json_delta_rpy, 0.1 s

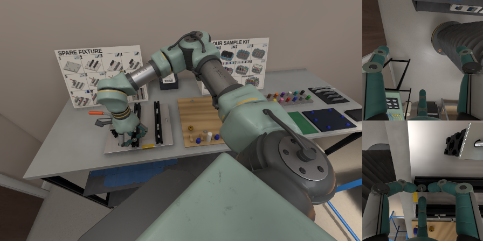R 460 -125 62, 0 0 -100, 46 -89 0, 27, tips 0 -22 133, 19 10 133, -18 10 132. L 307 333 323, 0 0 -100, 0 -100 0, 142, tips 0 82 147, 71 -41 147, -71 -41 147. Base. Head -43 49. Camera 83 -52 551, 48 -45 -75, -68 -74 0

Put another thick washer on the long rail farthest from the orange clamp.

{"right": {"position": {"x": -0.9, "y": 0.1, "z": 3.7}}}
